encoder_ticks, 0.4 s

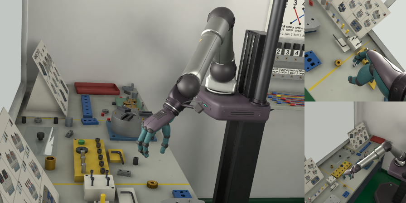R joints -56 48 -4 77 -38 30 65, 486 495 98, 0 0 -100, 95 32 0, 50, tips 15 14 124, 24 79 126, 7 79 125, -10 40 66, -21 39 60. Torso joints 705. Base. Camera 830 1627 631, -26 -92 -30, -97 23 11
1408,2594,2006,2919,1615,2390,2788,50,15,14,124,24,79,126,7,79,125,-10,40,66,-21,39,60,705,0,0,2048

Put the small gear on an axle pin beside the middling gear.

1385,2720,2009,2773,1625,2415,2796,50,16,14,124,24,79,126,6,79,125,-10,41,66,-21,39,60,705,0,0,2048
